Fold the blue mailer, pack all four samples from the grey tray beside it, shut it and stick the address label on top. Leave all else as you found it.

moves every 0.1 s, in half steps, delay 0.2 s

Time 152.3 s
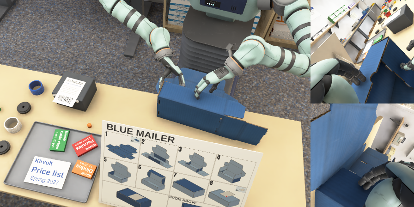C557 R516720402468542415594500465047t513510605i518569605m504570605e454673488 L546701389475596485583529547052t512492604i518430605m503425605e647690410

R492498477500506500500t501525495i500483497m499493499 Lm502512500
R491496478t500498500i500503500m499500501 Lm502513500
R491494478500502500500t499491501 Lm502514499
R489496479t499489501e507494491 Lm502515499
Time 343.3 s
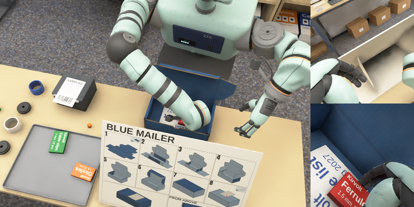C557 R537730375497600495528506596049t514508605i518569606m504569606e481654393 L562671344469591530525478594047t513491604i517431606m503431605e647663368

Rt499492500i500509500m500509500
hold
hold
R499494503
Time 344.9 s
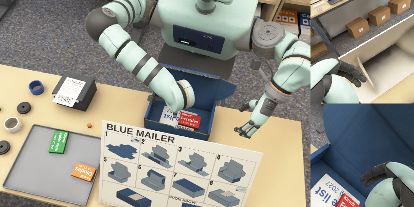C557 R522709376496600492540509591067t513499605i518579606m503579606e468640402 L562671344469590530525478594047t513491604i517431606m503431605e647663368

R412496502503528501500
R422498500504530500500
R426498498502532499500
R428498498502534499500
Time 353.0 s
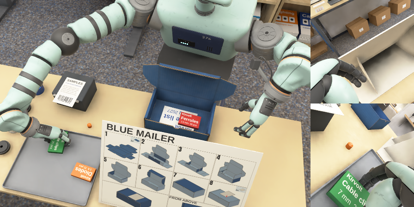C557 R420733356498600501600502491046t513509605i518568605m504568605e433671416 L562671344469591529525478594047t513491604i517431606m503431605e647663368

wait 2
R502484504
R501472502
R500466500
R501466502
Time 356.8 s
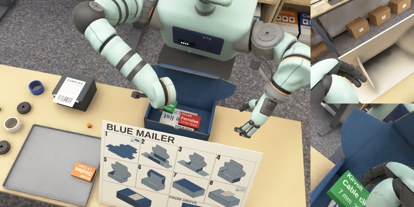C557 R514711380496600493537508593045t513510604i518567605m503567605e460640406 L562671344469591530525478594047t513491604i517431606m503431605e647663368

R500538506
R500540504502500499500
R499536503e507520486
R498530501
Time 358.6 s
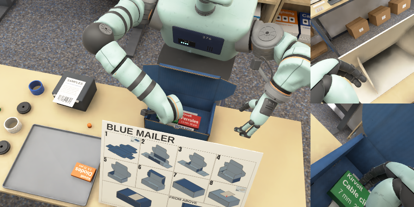C557 R518731381498600495528505596045t513510604i518567605m503567605e464651399 L562671344469590530525478594047t513491604i517431606m503431605e647663368

hold
Rt500508500i500495500m500497500
R499494503t500501500i500499500m500499500
Rt500499500i500501500m500501500
Rt500499500i500502500m500502500
Rt500499500i500502500m500502500
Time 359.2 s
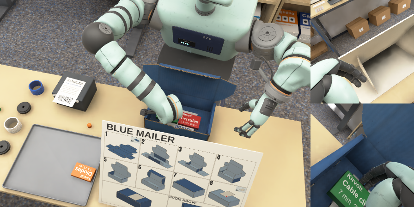C557 R518731381498600495528505596047t513509604i518568605m503568606e464650399 L562671344469590530525478594047t513491604i517431606m503431605e647663368

Rt500498500i500503500m500503500
Rt500493500i500507500m500508500
Rt500493500i500508500m500508500
hold
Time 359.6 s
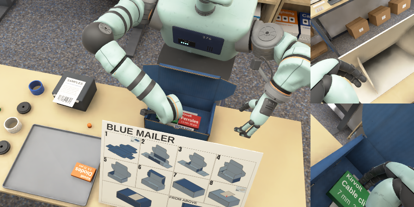C557 R518731381498600495528506596052t513507604i518571605m503571606e464650399 L562671344469591530525478594047t513491604i517431606m503431605e647663368

hold
R499494503
R499488503
R499476503
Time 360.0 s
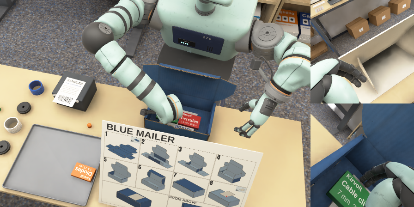C557 R518731381498600495528506596065t512500604i518578605m503578606e464650399 L562671344469591530525478594047t513491604i517431606m503431605e647663368

R500458500
R498442501
R496430502498504501500
R491432499496512502500
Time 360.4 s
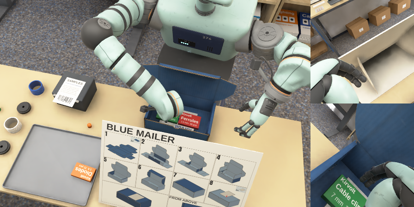C557 R518724380498600495528506596065t512500604i518578605m503578606e464647400 L562671344469590530525478594047t513491604i517431606m503431605e647663368

R481446497496520502500
R464462496498528501500
R440472492498534501500
R424480490500536500500
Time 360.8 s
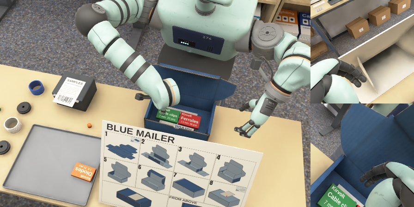C557 R515712380496600493536508593065t512500604i518578605m503578606e460640406 L562671344469590530525478594047t513491604i517431606m503431605e647663368

R423486493500536500500e450496540
R428490493500536500500
R433492495500536500500
R436496496502534499500
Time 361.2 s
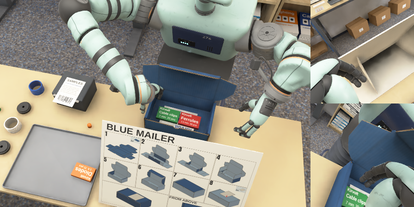C557 R498708378495600494563508578065t512500604i518578605m503578606e448639415 L562671344469590530525478594047t513491604i517431606m503431605e647663368

R436496498502534499500
R438494498502536499500
R440494497501536497500
R439496495501536497500
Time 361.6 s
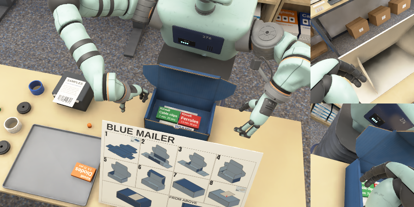C557 R483707377494600496581507558065t512500604i518578605m503578606e439640424 L562671344469590530525478594047t513491604i517431606m503431605e647663368

R439496495501536497500
R441496494500536500500
R446498494500536500500
R448498494501534497500
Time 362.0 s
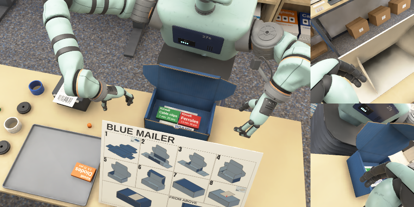C557 R470707376496600499594504533065t512500604i518578605m503578606e432642433 L562671344469591530525478594047t513491604i517431606m503431605e647663368

R449498493501534497500e489506520
R450498490501536497500
R455496491500536500500
R458496492500536500500
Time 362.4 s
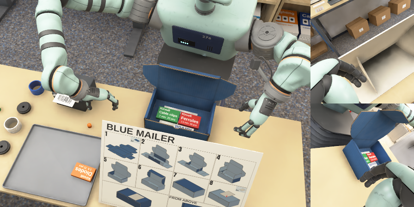C557 R458707375498600500600502507065t512500604i518578605m503578606e428644440 L562671344469591530525478594047t513491604i517431606m503431605e647663368

R458496492500536500500
R459498491500536500500
R463500489500536500500
R465498489499536503500
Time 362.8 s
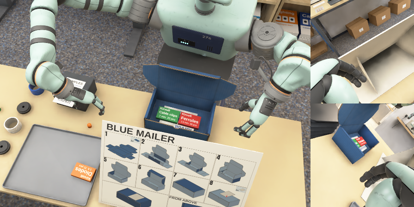C557 R448707373499600502598502479065t512500604i518578605m503578606e425645445 L562671344469591529525478594047t513491604i517431606m503431605e647663368

R465496489499536503500
R468496490500536500500
R470498491500536500500
R472498490498536501500
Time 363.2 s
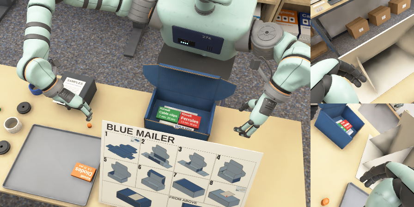C557 R440707371498600502588502453065t512500604i518578605m503578606e424646449 L562671344469591530525478594047t513491604i517431606m503431605e647663368

R474498489498536501500
R479496491500528500500
R490496498500514500500
hold
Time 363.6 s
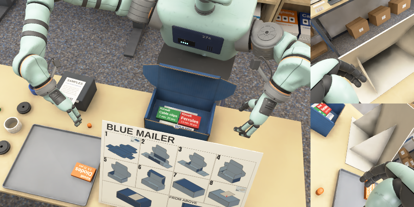C557 R434708369499600502573502431065t512500604i518578605m503578606e423647452 L562671344469591529525478594047t513491604i517431606m503431605e647663368

hold
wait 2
R503496501
R505496502
hold
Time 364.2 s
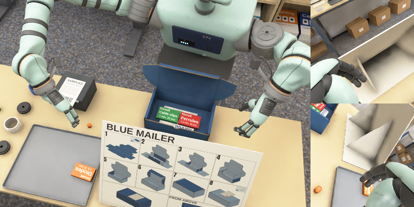C557 R434707368499600502570502429065t512500604i518578605m503578606e423647453 L562671344469591529525478594047t513491604i517431606m503431605e647663368

hold
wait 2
R505494496496500500500
R513488484490500496500
R521480472483502490500e505498485
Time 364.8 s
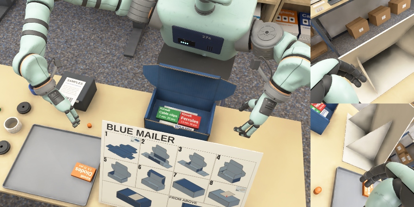C557 R434707368499600502570502429065t512500604i518578605m503578606e423647453 L562671344469591529525478594047t513491604i517431606m503431605e647663368

R527472461476504484500
R530464448471506482500e503500481
R528454438466512480500e504496479
R524448434460518478500e504498479
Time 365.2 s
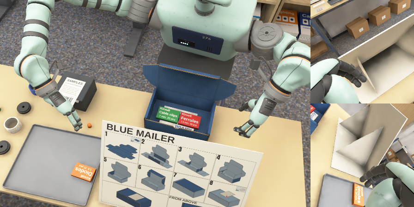C557 R438704362507599490569489428065t512500604i518578605m503578606e423647451 L562671344470591530525477594047t513491604i517431606m503431605e647663368

R516448428460526478500e504504479
R502448426465536478500e505504476
R487452427470542480500e505504476
R471460436478548483500e505506476
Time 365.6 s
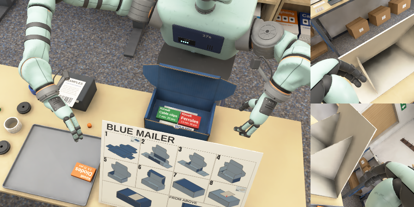C557 R444694345519591463555459427065t513500604i518578605m503578606e424646448 L562671344469591529525478594047t513491604i517431606m503431605e647663368

R463478448488554486500
R458500461498556486500
R456518477512554486500e507502475
R462536492523548488500e508504473
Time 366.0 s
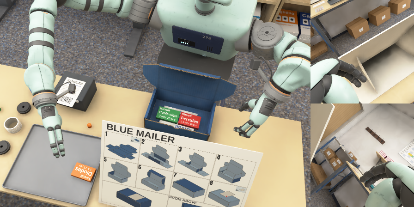C557 R439687330513582444521442421065t513500604i518578605m503578606e425646443 L562671344470591530525478594047t513491604i517431606m503431605e647663368

R473550509533542491500e506508474
R487560521539534490500e507508475
R500558530543526489500e508504477
R511556537544518490500
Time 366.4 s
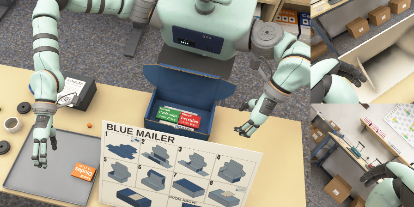C557 R432695328502589455486455412065t513500604i518578605m503578606e426647439 L562671344470591530525478594047t513491604i517431606m503431605e647663368

R518546538539512490500
R521538535533506491500e506506482
R519526529527502493500
R514516522519502494500
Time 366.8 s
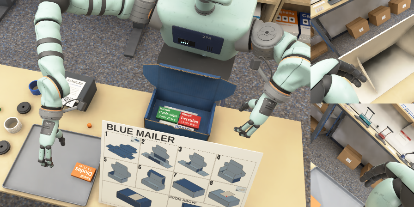C557 R433708336505599484470486406065t513500604i518578605m503578606e428646436 L562671344469591529525478594047t513491604i517431606m503431605e647663368

R511508515511500495500
hold
hold
hold
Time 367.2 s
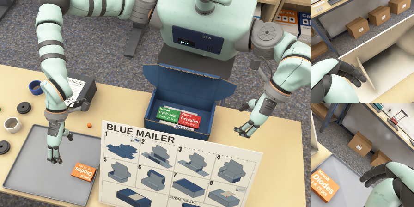C557 R437712342510599499469502405065t513500604i518578605m503578606e428647435 L562671344469591530525478594047t513491604i517431606m503431605e647663368

R517512484501502502500
R536528466
R539534464501502502500
R533532471
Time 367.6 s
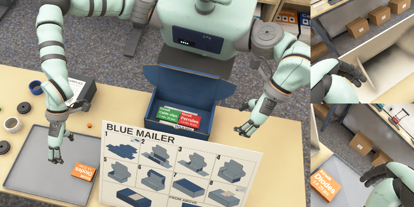C557 R437713341510599499468502405065t513500604i518578605m503578606e429647432 L562671344469591529525478594047t513491604i517431606m503431605e647663368

R528530480500502504500
R526530485
R519530488500500504500
R511530491500500506500
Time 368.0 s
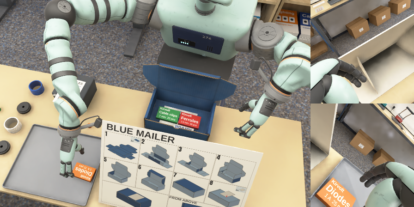C557 R446722333508600500467503406065t513500604i518578605m503578606e434650423 L562671344469591530525478594047t513491604i517431606m503431605e647663368

R505528496
R503524501
R502520504
R500516504
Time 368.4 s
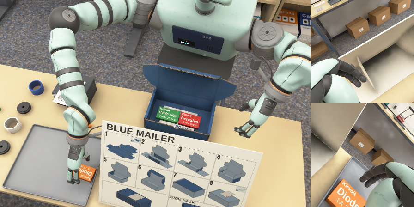C557 R448729331505600501467502406065t513500604i518578605m503578606e437653418 L562671344469591529525478594047t513491604i517431606m503431605e647663368

hold
R499500503
hold
hold
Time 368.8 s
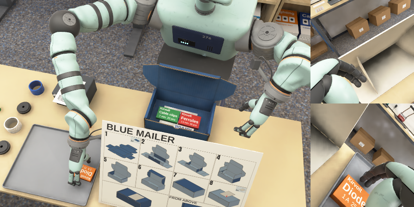C557 R448733331505600501467502406065t513500604i518578605m503578606e437655417 L562671344469591529525478594047t513491604i517431606m503431605e647663368

Rt500503500i500498500m500498500
Rt500505500i500495500m500495500
Rt500505500
R501496502t500505500i500495500m500495500
Rt500505500i500495500m500495500
Rt500505500i500495500m500495500
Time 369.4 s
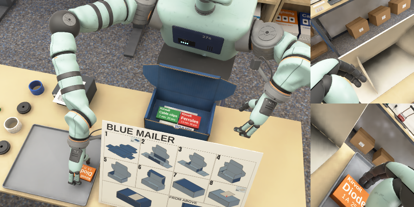C557 R448733331505600501467502406057t513504604i518574605m503574606e437655417 L562671344469591530525478594047t513491604i517431606m503431605e647663368

Rt500504500i500495500m500495500
Rt500504500i500495500m500495500
Rt500504500i500495500m500495500
Rt500499500i500495500m500494500
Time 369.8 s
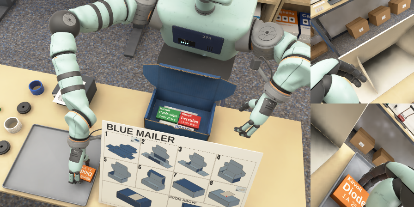C557 R448733331505600501467502406045t513510604i518567605m503568606e437655417 L562671344469591530525478594047t513491604i517431606m503431605e647663368

Rt500503500i500498500m500499500
Rt500510499i500496499m500499499
Rt501516498i500494499m500498499
Ri500493499m500496499
